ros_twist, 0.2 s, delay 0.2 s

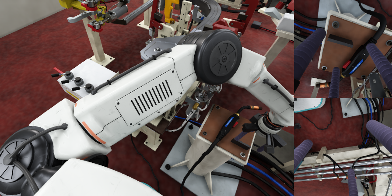R 443 -344 1104, 0 0 -100, 80 60 0, 116. L 593 -182 774, 0 0 -100, -52 86 0, 90. Camera 115 39 1437, 49 35 -80, 57 -82 0

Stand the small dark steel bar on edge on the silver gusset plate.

right_twist: {linear: {x: 0.002, y: 0.001, z: -0.001}, angular: {x: 0.00, y: 0.00, z: 0.00}}
right_gripper: {position: 0.116}
left_twist: {linear: {x: 0.030, y: -0.001, z: -0.129}, angular: {x: -0.03, y: 0.00, z: -0.03}}
left_gripper: {position: 0.042}
